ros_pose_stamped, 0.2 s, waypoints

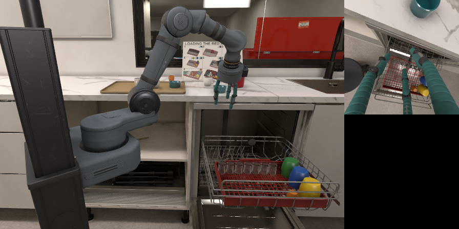R 637 0 696, 30 33 -90, 84 35 41, 67. Base. Camera -113 -624 958, 55 77 -33, 81 -58 0
pose: {position: {x: 0.6367, y: -0.0005, z: 0.6963}, orientation: {x: 0.523, y: 0.822, z: 0.224, w: 0.039}}
gripper: {position: 0.0670}
base: {forward: 0.0000, left: 0.0000, turn_left: 0.000}

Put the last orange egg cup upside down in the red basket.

pose: {position: {x: 0.6353, y: 0.0581, z: 0.7297}, orientation: {x: 0.465, y: 0.839, z: 0.282, w: 0.030}}
